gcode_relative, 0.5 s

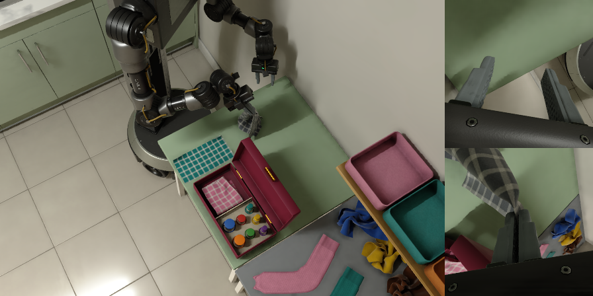R 481 -118 227, 59 13 -80, 62 56 55, 3. L 450 124 88, 21 -13 -97, -96 -23 -18, 54. Base. Camera 714 -936 1753, -16 37 -91, 89 46 3

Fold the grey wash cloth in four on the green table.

T1 G91 G1 X-20.2 Y-30.9 Z-40.3 A0.5 B2.3 C-5.6 S1.8
